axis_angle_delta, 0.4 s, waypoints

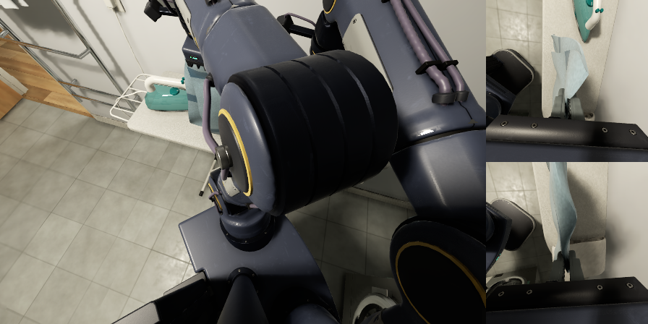R 294 300 1245, 14 21 -97, 69 69 24, 7. L 129 468 1244, 13 21 -97, 69 69 24, 6. Camera 0 58 1584, 20 39 -90, 89 -46 0

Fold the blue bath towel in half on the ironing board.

right position: -4.4 -2.9 3.0; rotation: -0.76 0.65 -0.01 7.7; gripper: 0.6
left position: -4.2 -2.7 2.6; rotation: -0.70 0.71 0.00 7.6; gripper: 0.3
